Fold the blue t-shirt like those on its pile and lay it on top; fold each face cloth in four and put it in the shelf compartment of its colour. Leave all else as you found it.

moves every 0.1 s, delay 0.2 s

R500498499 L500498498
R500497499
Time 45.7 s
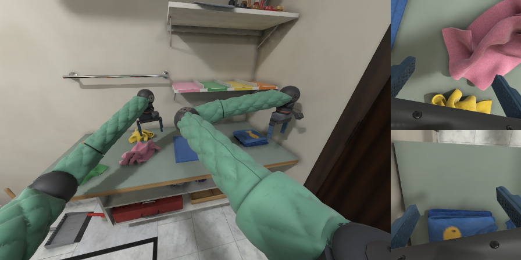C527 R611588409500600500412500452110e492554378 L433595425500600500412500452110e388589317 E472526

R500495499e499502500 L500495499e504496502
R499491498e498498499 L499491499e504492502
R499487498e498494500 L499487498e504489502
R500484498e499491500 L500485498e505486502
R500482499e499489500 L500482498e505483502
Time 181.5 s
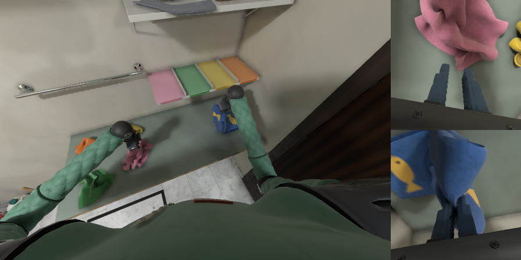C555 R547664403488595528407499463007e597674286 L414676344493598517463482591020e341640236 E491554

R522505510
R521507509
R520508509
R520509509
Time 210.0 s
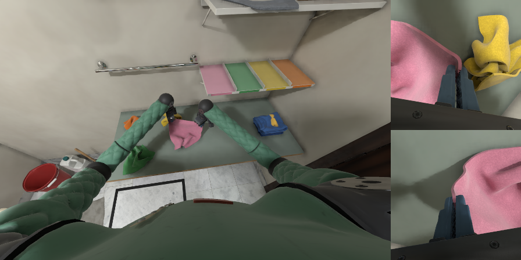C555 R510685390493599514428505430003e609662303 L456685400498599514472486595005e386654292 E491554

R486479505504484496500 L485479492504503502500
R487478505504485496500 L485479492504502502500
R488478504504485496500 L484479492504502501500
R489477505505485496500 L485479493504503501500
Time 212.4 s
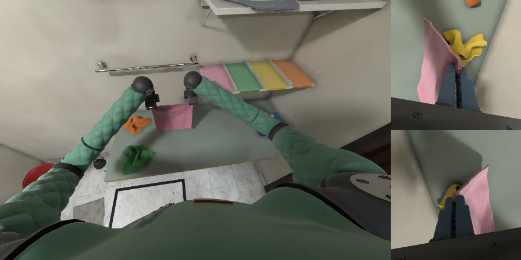C555 R494643401495594533514534407003e607634338 L439644392495594534485465593005e364641288 E491554

R501498499
hold
hold
hold
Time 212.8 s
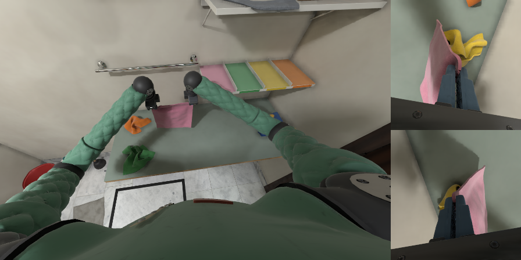C555 R494643401495594533514534407003e607634338 L440644392495594534485465593005e364641288 E491554

hold
hold
hold
hold
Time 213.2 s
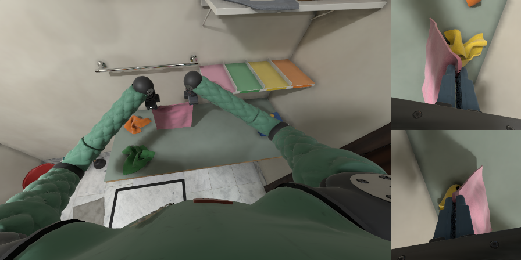C555 R494643401495594533514534407003e607634338 L440644392495594534485465593005e364641288 E491554

hold
hold
hold
hold
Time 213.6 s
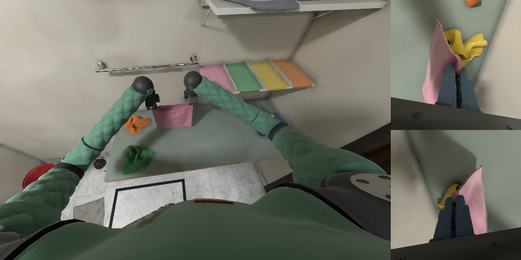C555 R494643401495594533514534407003e607634338 L440644392495594534485465593005e364641288 E491554

hold
hold
hold
hold
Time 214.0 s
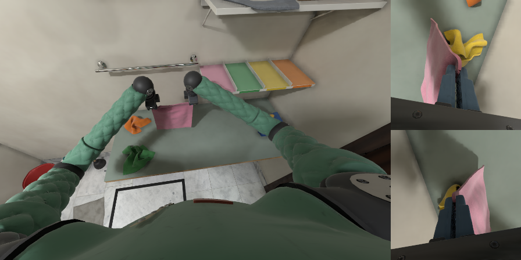C555 R494643401495594533514534407003e607634338 L440644392495594534485465593005e364641288 E491554

hold
hold
hold
hold
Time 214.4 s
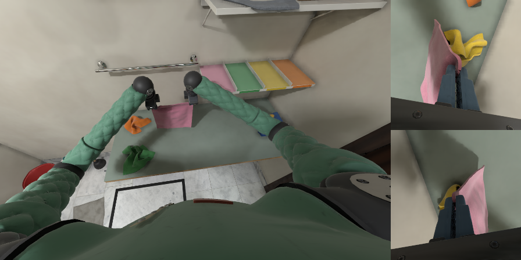C555 R494643401495594533514534407003e607634338 L440644392495594534485465593005e364641288 E491554

hold
hold
hold
hold
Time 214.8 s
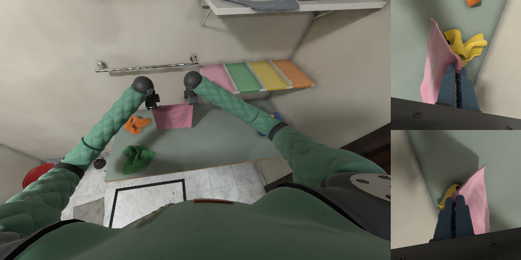C555 R494643401495594533514534407003e607634338 L440644392495594534485465593005e364641288 E491554

hold
hold
hold
hold
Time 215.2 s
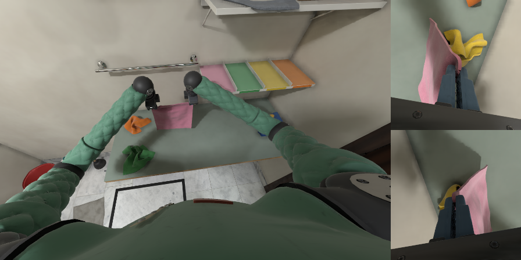C555 R494643401495594533514534407003e607634338 L440644392495594534485465593005e364641288 E491554

hold
hold
hold
hold
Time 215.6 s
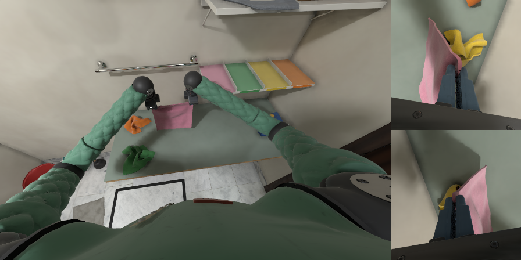C555 R494643401495594533514534407003e607634338 L440644392495594534485465593005e364641288 E491554

hold
hold
hold
hold
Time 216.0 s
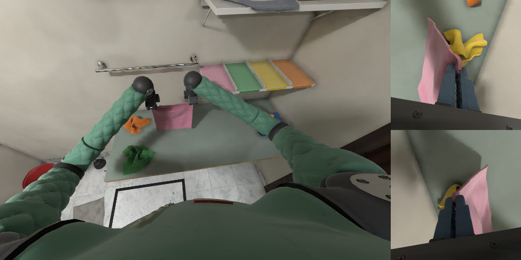C555 R494643401495594533514534407003e607634338 L440644392495594534485465593005e364641288 E491554

hold
hold
hold
hold
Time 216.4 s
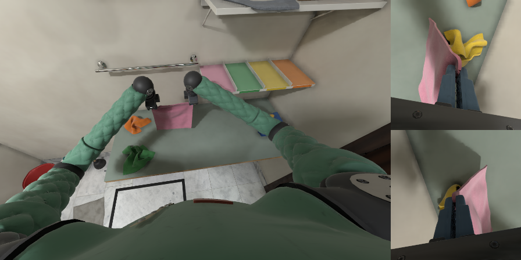C555 R494643401495594533514534407003e607634338 L440644392495594534485465593005e364641288 E491554

R501501497 L499506497
R502504495 L498515496
R502508492 L498523493
R502511490 L499525490
R502516487 L500527486
R502519485 L500526485
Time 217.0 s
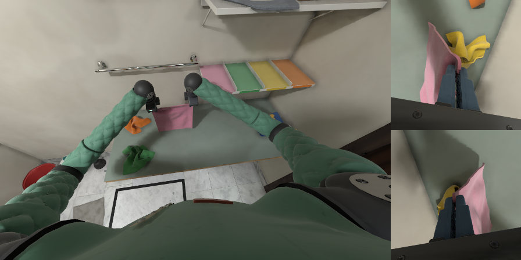C555 R495646399494594533514534407003e609636336 L439651390495594534485465593005e363643283 E491554

R503521483 L501526482
R503522482 L502525481
R504523481 L502523480
R505523480 L502521480
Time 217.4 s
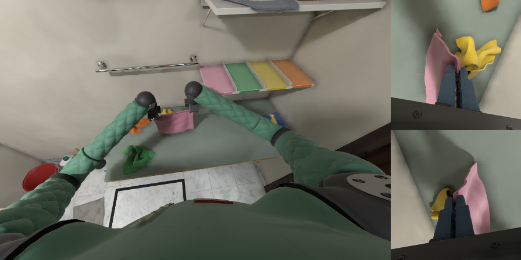C555 R495654393494594533514534407003e612640331 L439662384496594534485465593005e361647274 E491554

R505523479 L502521479
R505522478 L502520479
R505523477 L502521479
R505522477 L503521479
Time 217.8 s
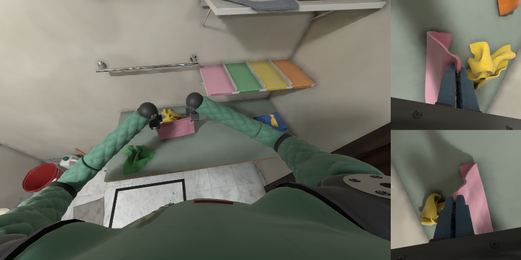C555 R497664386494594533514534407003e615644325 L440672377496594534485465593005e360650267 E491554

R504522477 L503520479
R505522478 L502521477
R505522478 L502520478
R505521477 L502519479
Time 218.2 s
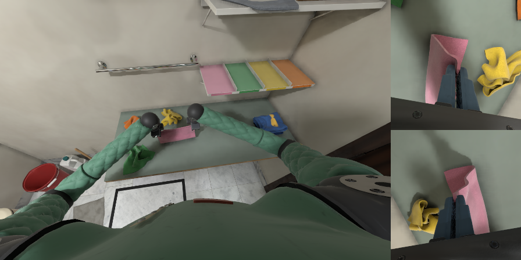C555 R498674377494594533514534407003e619647318 L442681368496594534485465593005e358652259 E491554

R505521476 L502518479
R505520476 L502519479
R505520476 L503518479
R505520476 L503518479e502506484
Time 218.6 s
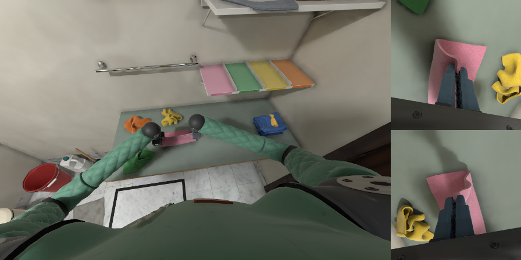C555 R499682369494594533514534407003e621650313 L443688361496594534485465593005e358653254 E491554

R505520477 L502516480
R504520477 L502516480
R505520475 L502514479
R505519474 L502514478
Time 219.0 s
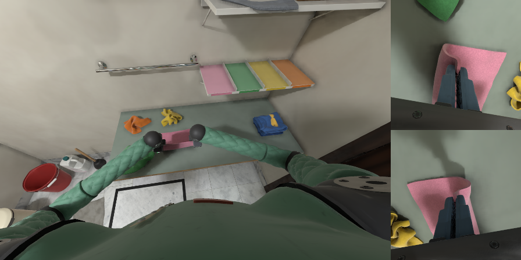C555 R501692359494594533514534407003e625653305 L444696352496594534485465593005e357655245 E491554

R505516473 L503511478
R506514472 L503510477
R506512473 L503507478
R505510476 L503505480
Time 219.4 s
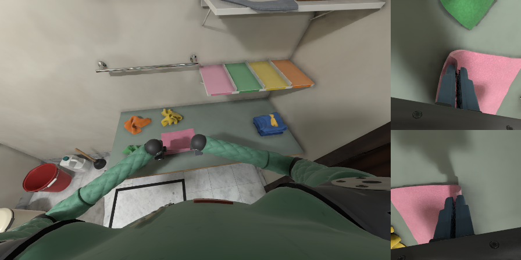C555 R502698350494594533514534407003e627654300 L445702345496594534485465593005e357655240 E491554

R504507481 L502502485
R503504487 L501501489
R503501492 L500500494
L499500497
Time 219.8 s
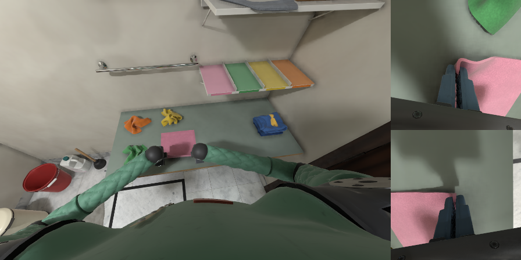C555 R504703341494594533514534407003e630656294 L447704337496594535485465592005e356655235 E491554

R501499499
hold
hold
hold
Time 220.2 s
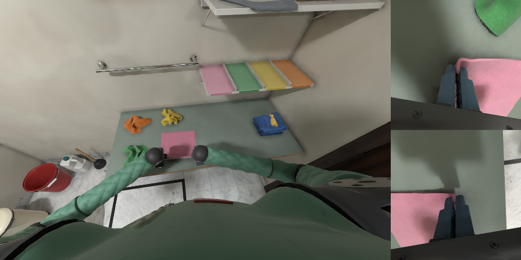C555 R504704339494594533514534407003e630656293 L447705336496594534485465593005e356655233 E491554

R501492502498500499500 L500492502498501501500
R500485505495501498500 L500485505495502500500
R499479509492502498500 L500479509492502499500
R499478512491503498500 L498478511491502499500
R499477517491502498500 L497477516490502499500
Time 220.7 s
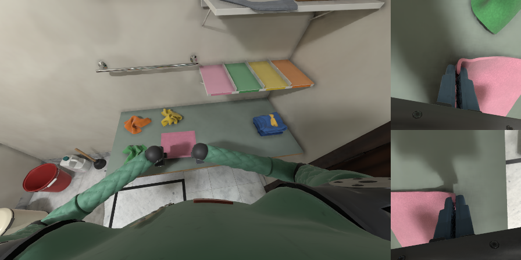C555 R504701340495595530514531406003e629656295 L447702337496595531486468594005e355655236 E491554

R500480519491501498500 L498479518490501499500
R499482522490500499500 L498481520490500500500
R499485524491500499500 L498485520491500500500
R499487526491500499500 L497487522491500500500
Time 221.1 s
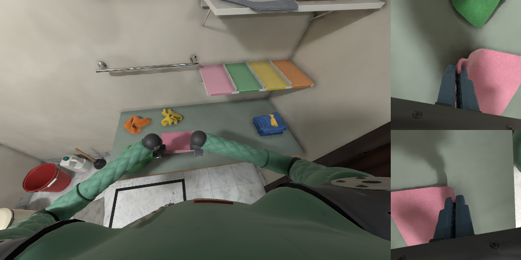C555 R503693346498598518512518402003e625655302 L446694343499598519488481597005e356654246 E491554

R498490526491500498500 L497489523491500499500
R498493526492500498500 L497492524492500499500
R498497526492500499500 L497495524492500500500
R498499527492500499500 L498497523492500500500
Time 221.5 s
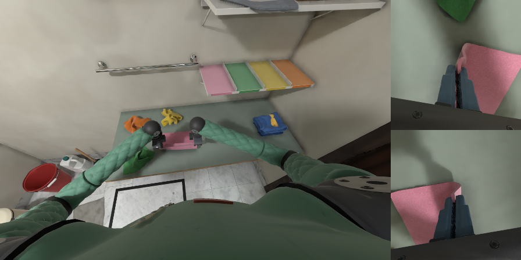C555 R502688358500600503512503401003e617653312 L445689353501600505487496599005e361654260 E491554

R498499528492500499500 L498498523491500500500e509493533
R498500527492500499500e485489526 L498500522492500499500e502485536
R498502526491500499500e488483530 L496501523492500499500e498480538
R498506525492500499500e486486526 L496505522492500499500e501481536
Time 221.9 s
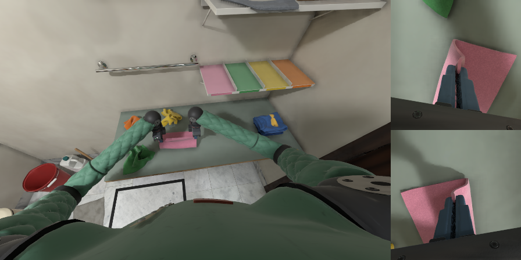C555 R501688369501600492512492401002e612650319 L444689362501600493487507599005e364651272 E491554

R498509524492500499500 L498508522491500500500e508487533
R498512523491500499500 L498511521491501500500e510488533
R499514521491500499500e481491520 L498512519491501499500e509486532
R499516520491500499500e483485525 L498513518491500499500e512490529
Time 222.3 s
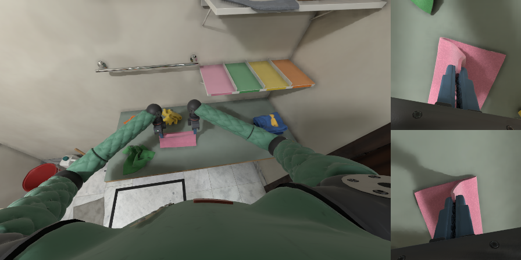C555 R500691378502598481512481403002e608647326 L443692370503598482487518598005e364646281 E491554

R500517518492500498500e482488521 L498516516491500499500e518497525
R499518514492500499500e478497514 L499518512492500500500e519500521
R499517511492500499500 L500515509492500500500e515495522
R499515507494500499500 L500513506494500500500e511492521
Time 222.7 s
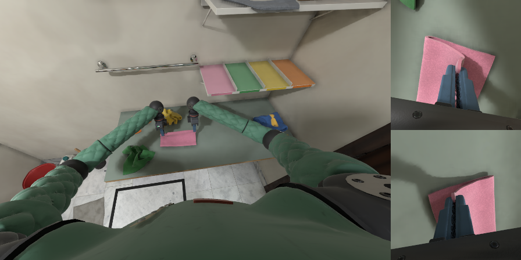C555 R499698386504595469511468406002e602643333 L442699378504595470488531594005e368642290 E491554

R500510504496500499500 L500509504496500500500e508492517
R500505501 L500504501e507495511
L500500499499500500500e506498507
hold
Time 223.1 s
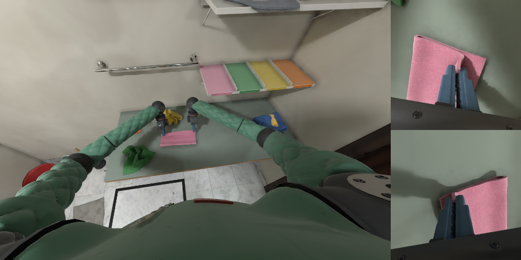C555 R498704390505592460511460409002e596643334 L442705380505592461488539591005e371640296 E491554

hold
R501498500500500500517 L500499500500500500516
hold
hold
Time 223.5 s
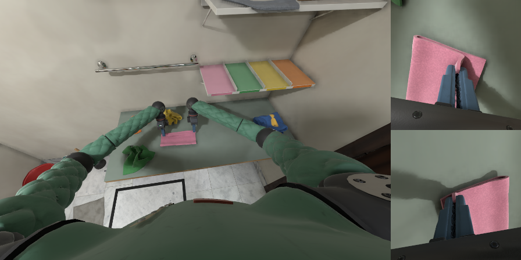C555 R498705390505591460511459409002e596643335 L442706381505592461488540591005e371640297 E491554

R500499499
hold
hold
hold
hold
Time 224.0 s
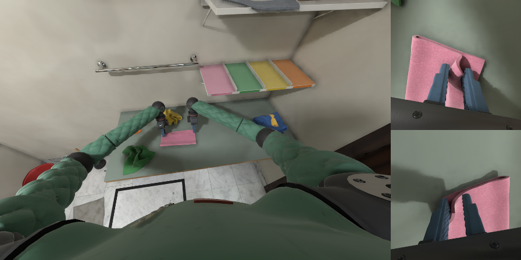C555 R498705390505591460511459409019e596643335 L442706381505592460488540591021e371640297 E491554

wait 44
R500493505502500499500 L499492508502500499500
R499488511505500499500 L498487515504500499500
R499486510509502499500 L497482514506500499500
R501488503512505500500 L497483507508500500500
R501489499514506501500 L496483503509500501500
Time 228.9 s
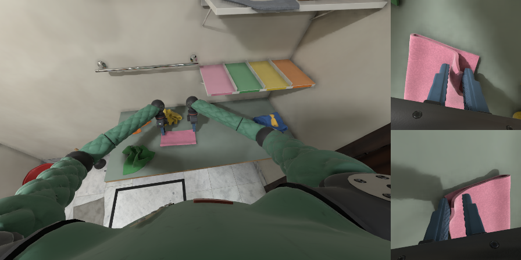C555 R498702393506593464510464407019e596641336 L441703385506593464489537592021e370638298 E491554

R500490498515506501500 L496485501508499502500
R500493497512509500500 L494486500507497502500
R500497496508512500500 L494488498506495502500
R501498495505514501500 L492489496504493502500
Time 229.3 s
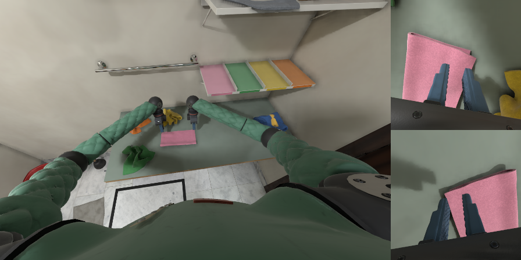C555 R498699394503598481503481402019e602642334 L440697387505596474488527596021e366636296 E491554

R501498494503515501500 L490490494503491502500
R501497493503516501500 L489489492504490502500
R501497492503516500500 L488490491504491502500
R502496492503515500500 L488491489503491502500
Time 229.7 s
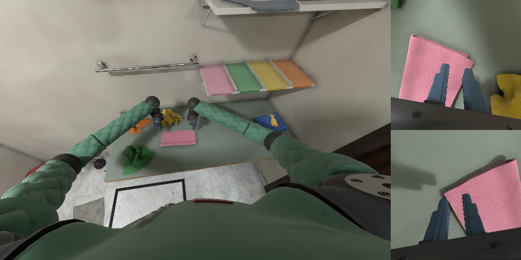C555 R498698392499599489482489402019e606645328 L436692385504598481476519595021e360635291 E491554

R502498492503515501500 L487492488503491502500
R501499493503515501500 L486492488503491502500
R501499494503516501500 L486491487504491502500
R501498494502516501500 L486493487503491502500
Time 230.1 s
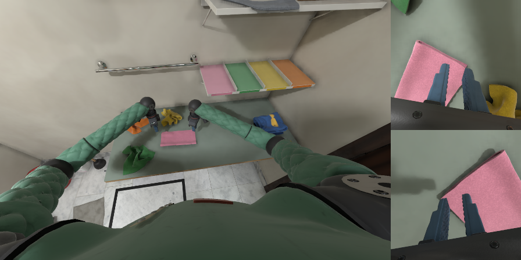C555 R499697389496600494460493409019e608649323 L430689381503599487463513592021e355635284 E491554

R501499494502516500500 L486494488503491502500
R501500494501516500500 L486493488503491502500
R501500494500515500500 L487493487502492501500
R502500494499515501500 L485493487501492501500
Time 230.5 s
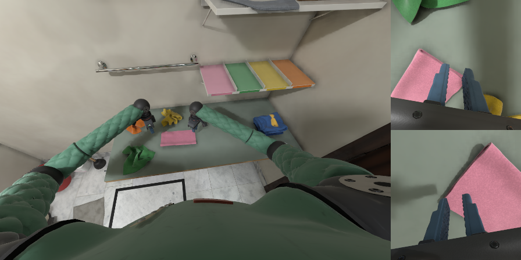C555 R499697387495600498440496420019e608652319 L424687376502600492451508587021e349634277 E491554

R501500495499516501500 L485493486501491500500
R501500495499516500500 L485494486501491501500
R501501494499516500500 L485493486502492501500
R501501494499516500500 L485493486502492501500
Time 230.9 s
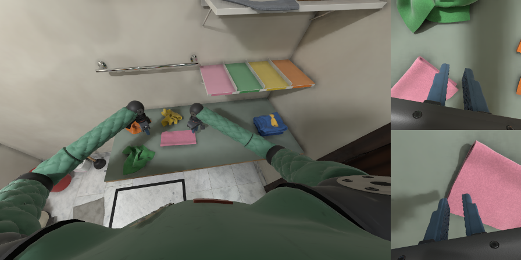C555 R499698385494600498424494436019e606656314 L418684371502600495441506580021e344632270 E491554

R501501495499516501500 L486494485501492500500
R501502496499515501500 L485494485501492500500
R502502496499515500500 L485494484502492501500
R501502495499516500500 L484495484502492501500
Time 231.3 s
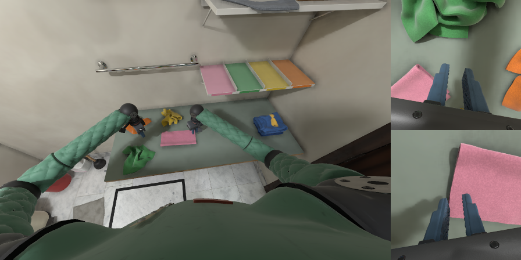C555 R499699383493600498411493455019e605660310 L412682366502600497431503573021e339630262 E491554

R501502495499516500500 L485494484501492501500
R501502496499515501500 L485495485501492501500
R501503497499513501500 L487495487501493500500
R501502498500510500500 L489496489501495500500
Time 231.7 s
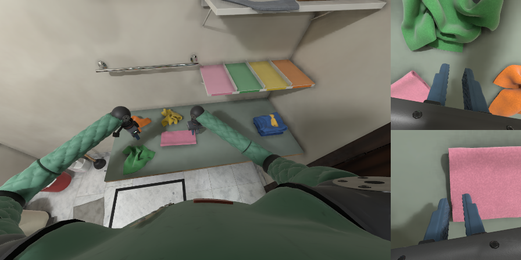C555 R499700382492600498403492476019e603663305 L405680359501600499424501564021e334626254 E491554

R501501499500507500500 L493496492501496501500
L497497495
L500498497500499500500
R501498499500500500500
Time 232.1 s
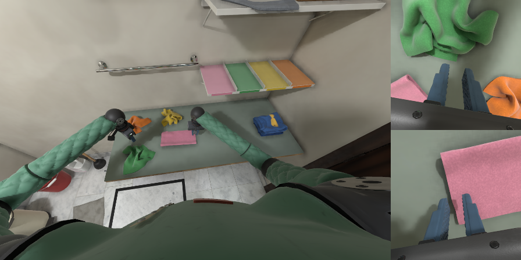C555 R500701382491600498401491490019e601665303 L401679356500600501419499559021e331624250 E491554

hold
hold
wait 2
L502498500
hold
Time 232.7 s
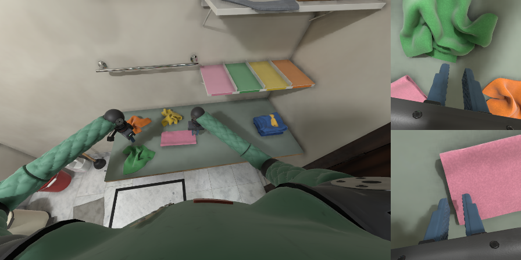C555 R500701382492600498401491490019e601665303 L401679355500600501419500558021e331624249 E491554

hold
hold
R500499500500500500524 L499498494500504500526
R499499500 L496499488500509500500
R498499500 L494499484500513500500
